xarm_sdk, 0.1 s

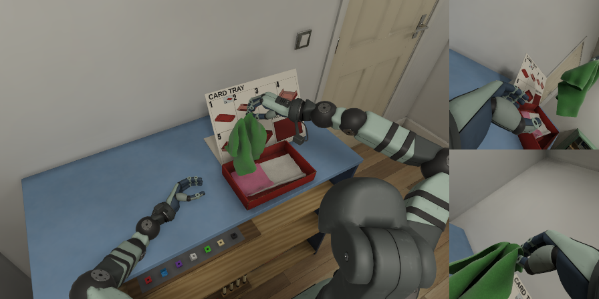R 580 -199 369, 56 42 -71, 57 42 70, 0, tips 15 38 102, 18 49 105, 4 49 105, -10 44 102. L 574 -16 146, -27 -96 9, -96 27 0, 40, tips 13 -13 105, 18 -66 105, 3 -66 106, -11 -67 102. Base. Camera 15 195 911, 62 -33 -71, -47 -88 0
right.set_servo_cartesian([579.7, -198.8, 369.3, 135.2, -0.2, 126.6])
right.set_gripper_position(0)
right.move_thumb(15.0, 37.5, 101.9)
right.move_index(18.4, 48.9, 105.2)
right.move_middle(4.0, 49.2, 104.5)
right.move_ring(-10.4, 44.5, 102.3)
left.set_servo_cartesian([573.8, -15.5, 146.1, -1.0, -84.6, 75.4])
left.set_gripper_position(423)
left.move_thumb(13.0, -13.3, 104.5)
left.move_index(17.6, -65.8, 105.4)
left.move_middle(3.3, -66.3, 105.6)
left.move_ring(-10.6, -67.3, 102.4)
base.move(0.0, 0.0, 0.0)

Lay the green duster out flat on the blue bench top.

right.set_servo_cartesian([582.7, -198.1, 371.5, 134.7, 0.2, 133.1])
right.move_thumb(14.4, 48.7, 96.8)
right.move_index(17.3, 37.7, 100.9)
right.move_middle(4.1, 44.7, 102.5)
right.move_ring(-10.4, 44.4, 102.3)
left.set_servo_cartesian([570.0, -30.4, 144.4, -0.9, -79.5, 75.3])
left.set_gripper_position(429)
left.move_thumb(13.0, -12.4, 104.5)
left.move_index(18.6, -65.8, 105.4)
left.move_middle(3.3, -66.2, 105.6)
left.move_ring(-10.6, -66.9, 102.4)
